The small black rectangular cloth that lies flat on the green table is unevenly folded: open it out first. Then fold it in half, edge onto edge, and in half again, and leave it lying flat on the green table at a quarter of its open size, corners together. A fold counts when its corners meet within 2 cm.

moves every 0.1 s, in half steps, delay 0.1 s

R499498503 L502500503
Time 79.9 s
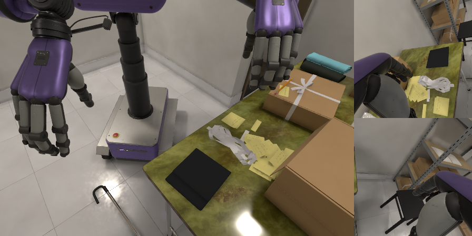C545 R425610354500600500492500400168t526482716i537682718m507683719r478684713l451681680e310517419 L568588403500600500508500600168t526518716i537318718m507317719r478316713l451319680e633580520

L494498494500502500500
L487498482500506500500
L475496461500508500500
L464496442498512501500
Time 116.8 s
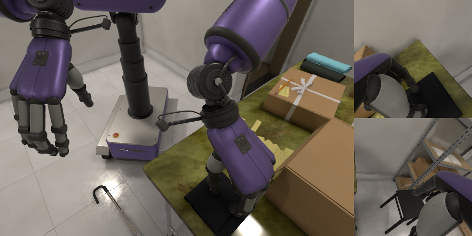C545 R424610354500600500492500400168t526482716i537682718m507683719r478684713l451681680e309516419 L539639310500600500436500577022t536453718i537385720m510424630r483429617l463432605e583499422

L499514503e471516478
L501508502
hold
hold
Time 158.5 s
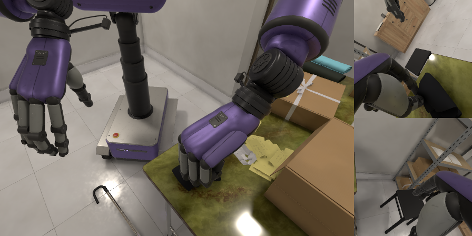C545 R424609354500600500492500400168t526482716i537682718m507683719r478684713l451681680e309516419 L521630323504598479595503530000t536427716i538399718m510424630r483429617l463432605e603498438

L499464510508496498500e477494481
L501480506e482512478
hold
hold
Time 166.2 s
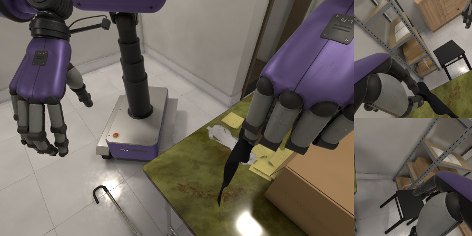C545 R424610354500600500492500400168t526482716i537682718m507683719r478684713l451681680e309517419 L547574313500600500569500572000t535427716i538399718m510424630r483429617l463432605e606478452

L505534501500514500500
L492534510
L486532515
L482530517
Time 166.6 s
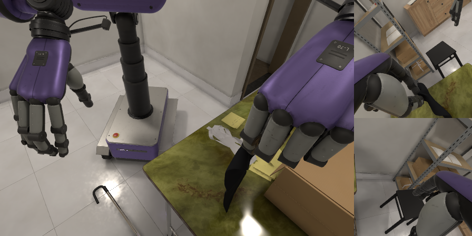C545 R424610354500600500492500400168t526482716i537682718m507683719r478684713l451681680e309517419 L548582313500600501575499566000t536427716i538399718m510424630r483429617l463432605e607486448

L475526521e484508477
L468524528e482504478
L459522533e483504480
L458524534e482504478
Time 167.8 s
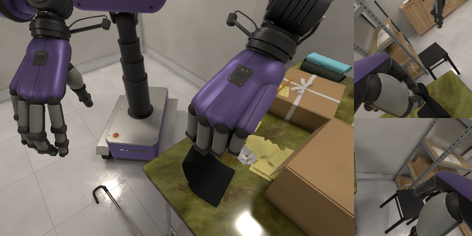C545 R424610354500600500492500400168t526482716i537682718m507683719r478684713l451681680e309517419 L523602330501600500575499566000t536427716i538399718m510424630r483429617l463432605e605480450

L458526534e474506467
L458526534e473508465
L459526533e470506464
L463524531e470508464
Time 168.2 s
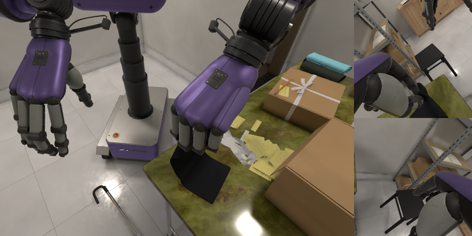C545 R424610354500600500492500400168t526482716i537682718m507683719r478684713l451681680e309516419 L514608337501600500575500566000t536427716i538399718m510424630r483429617l463432605e601477448

L472518523e476512468
L482510517e482518469
L492502510e489522474
Le495528475
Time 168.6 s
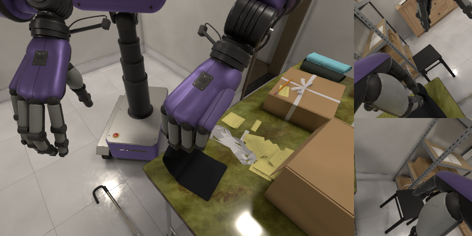C545 R424610354500600500492500400168t526482716i537682718m507683719r478684713l451681680e309516419 L509612341501600500575500566000t536427716i538399718m510424630r483429617l463432605e597473446

hold
hold
hold
L495506508
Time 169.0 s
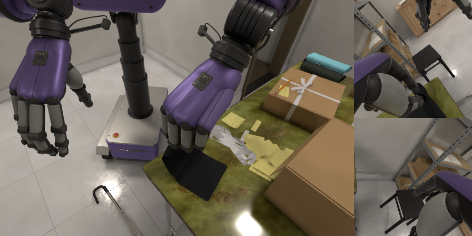C545 R424610354500600500492500400168t526482716i537682718m507683719r478684713l451681680e309516419 L509612341500600500575500566000t536427716i538399718m510424630r483429617l463432605e597473446

L491516512
L485528518
L482532520e474520464
L483530519e474520464
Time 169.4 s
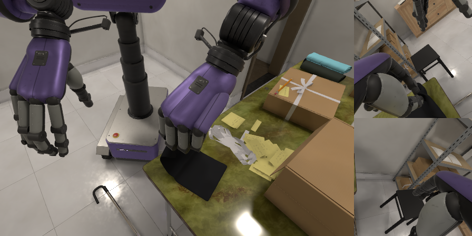C545 R424610354500600500492500400168t526482716i537682718m507683719r478684713l451681680e309516419 L506617344500600500575500566000t536427716i538399718m510424630r483429617l463432605e596473444

L489524516e481522467
L503510505e495530475
L519500493e511540484
L537494480e527552491
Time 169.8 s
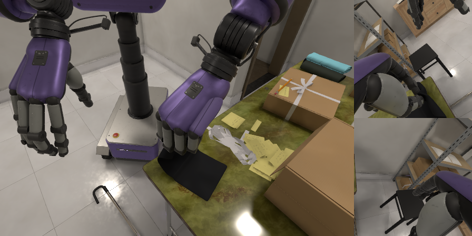C545 R424610354500600500492500400168t526482716i537682718m507683719r478684713l451681680e309516419 L505622345501600500575500566000t536427716i538399718m510424630r483429617l463432605e592472442

L547496473501498502500e534562491
L549500473501496502500e532564491
L552508474
L549512473498496501500
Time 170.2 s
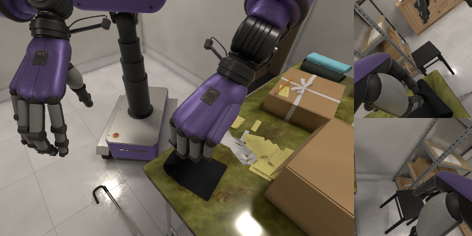C545 R424610354500600500492500400168t526482716i537682718m507683719r478684713l451681680e309516419 L515622339500600501574499567000t536427716i538399718m510424630r483429617l463432605e599479444

L549516473498494501500
L548518474497492499500
L544522476497492499500
L541528476497492499500
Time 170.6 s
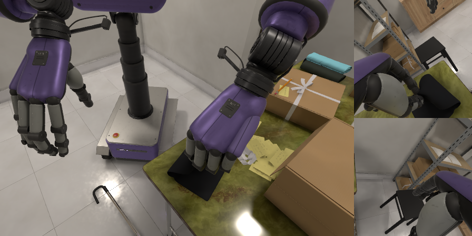C545 R424610354500600500492500400168t526482716i537682718m507683719r478684713l451681680e309517419 L526626333500600501572500570000t536427716i538399718m510424630r483429617l463432605e605488445

L541534478497492499500
L536536479497494499500
L529534483497496499500
L520528491
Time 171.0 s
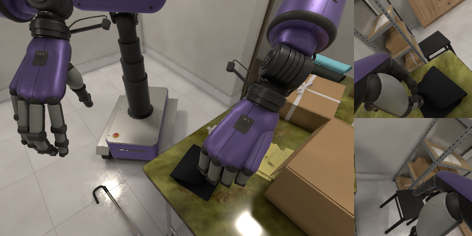C545 R424610354500600500492500400168t526482716i537682718m507683719r478684713l451681680e309517419 L534634328500600502569499573000t536427716i538399718m510424630r483429617l463432605e607495443

L511518496
L504506500
hold
hold
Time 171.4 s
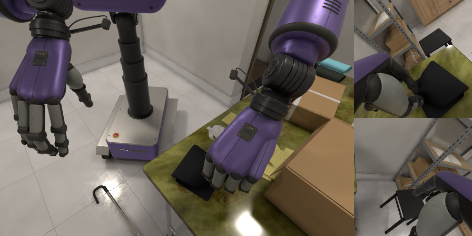C545 R424610354500600500492500400168t526482716i537682718m507683719r478684713l451681680e309517419 L536638326500600501568500573000t536427716i538399718m510424630r483429617l463432605e608500442

hold
hold
hold
hold
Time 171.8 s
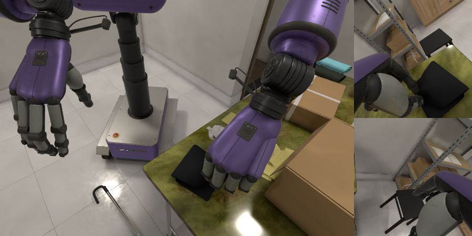C545 R424610354500600500492500400168t526482716i537682718m507683719r478684713l451681680e309517419 L536637326500600500568500573000t536427716i538399718m510424630r483429617l463432605e607499443

Le495532484
Le501544486
Le506550490
Le506552490
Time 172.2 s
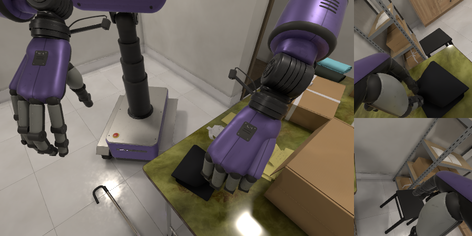C545 R424610354500600500492500400168t526482716i537682718m507683719r478684713l451681680e309517419 L536637326500600500568500573000t536427716i538399718m510424630r483429617l463432605e609501443

L499496503e500542488
L494490506495500496500e484506481
L491482508489500490500
L488472512485500486500e460442475
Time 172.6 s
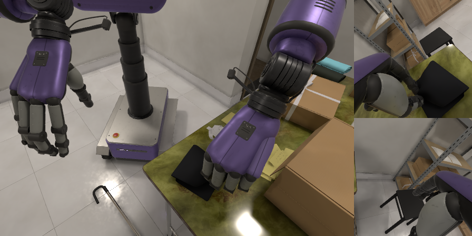C545 R424610354500600500492500400168t526482716i537682718m507683719r478684713l451681680e309517419 L536637326502600498568500573000t536427716i538399718m510424630r483429617l463432605e611505445

L485472514484500481500e438420465
L486476515487500482500e420410459
L485486518493502483500e448460468
L491490512495502484500e495522484
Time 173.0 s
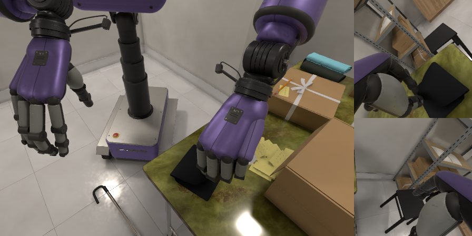C545 R424610354500600500492500400168t526482716i537682718m507683719r478684713l451681680e309516419 L534632328512598487568502574000t536427716i538399718m510424630r483429617l463432605e601484443

L501494506495500487500e514548489
L498496508492500491500
L492496510490500492500
L491496512489502490500e491520480
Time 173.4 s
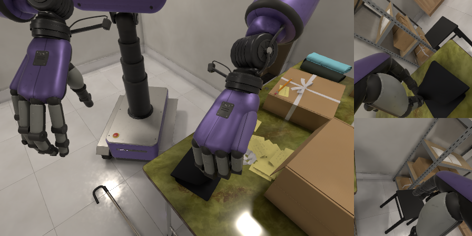C545 R424610354500600500492500400168t526482716i537682718m507683719r478684713l451681680e309517419 L534630328521596481567500574000t536427716i538399718m510424630r483429617l463432605e606489446

L493498511486502485500e491528477
L493500511483502480500e492536475
L491498512480502477500e484530470
L493498511477502476500e470514462
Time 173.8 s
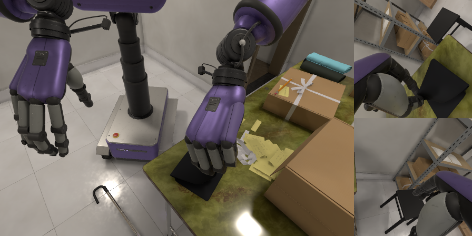C545 R424610354500600500492500400168t526482716i537682718m507683719r478684713l451681680e309517419 L533629329533590471567500574000t536427716i538399718m510424630r483429617l463432605e610495447

L493500511477502476500e455500452
L493504509481502476500e447494445
L495504508486502480500e453500451
L496502505492500486500
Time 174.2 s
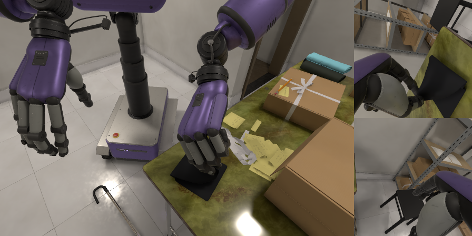C545 R424610354500600500492500400168t526482716i537682718m507683719r478684713l451681680e309516419 L532627329546577456568501574000t536427716i538399718m510424630r483429617l463432605e607497442

hold
hold
L502500503
hold
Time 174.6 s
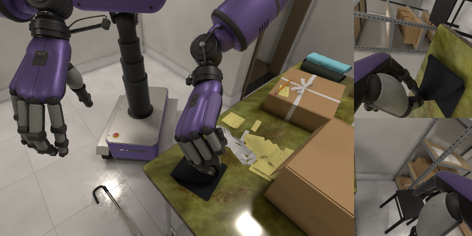C545 R424610354500600500492500400168t526482716i537682718m507683719r478684713l451681680e309517419 L532628329549574454568500574000t536427716i538399718m510424630r483429617l463432605e604497439

hold
L504504500
L510510497
L513520495
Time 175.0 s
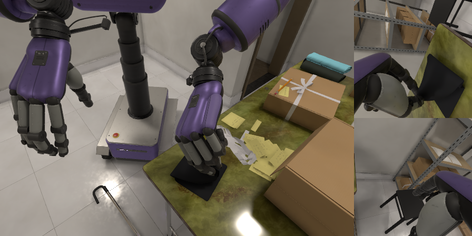C545 R424610354500600500492500400168t526482716i537682718m507683719r478684713l451681680e309517419 L533628329549574455568500574000t536427716i538399718m510424630r483429617l463432605e604497439

L517524493
L513526495501502502500
L510526497502502503500
L506522499500500504500e482514478
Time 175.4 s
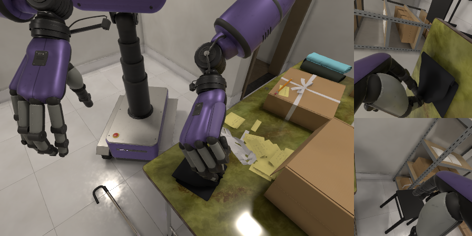C545 R424610354500600500492500400168t526482716i537682718m507683719r478684713l451681680e309517419 L535634327549575456568499573000t536427716i538399718m510424630r483429617l463432605e604500439

L503514501500500504500e481506479
L499504503e478502478
Le482504481
hold
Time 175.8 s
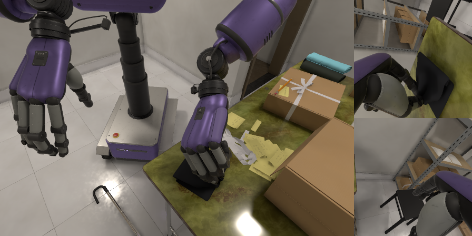C545 R424610354500600500492500400168t526482716i537682718m507683719r478684713l451681680e309517419 L536637327547576456568500573000t536427716i538399718m510424630r483429617l463432605e603500438

hold
hold
L496492505
L492482510499500498500
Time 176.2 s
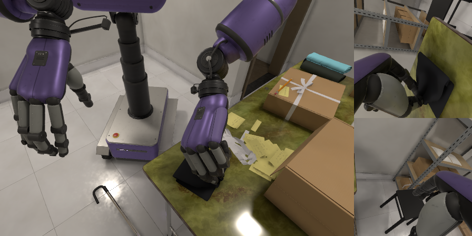C545 R424610354500600500492500400168t526482716i537682718m507683719r478684713l451681680e309517419 L536637327547576456568500573000t536427716i538399718m510424630r483429617l463432605e603500438

L485474514498500497500
L480470517498500497500
L476470519498500497500
L474472520
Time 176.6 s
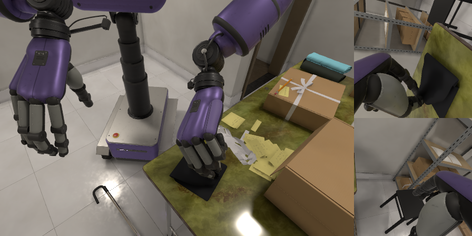C545 R424610354500600500492500400168t526482716i537682718m507683719r478684713l451681680e309516419 L532632329548575454568501573000t536427716i538399718m510424630r483429617l463432605e603498438

L473476521
L473480521
L480484517
L486488511
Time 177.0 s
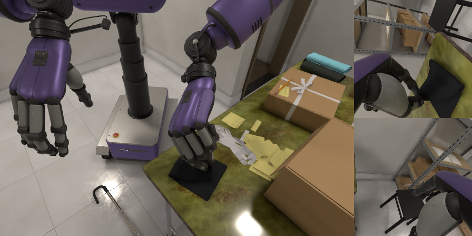C545 R424610354500600500492500400168t526482716i537682718m507683719r478684713l451681680e309516419 L526627333548574454568501573000t536427716i538399718m510424630r483429617l463432605e601494438

L492494507
hold
hold
hold
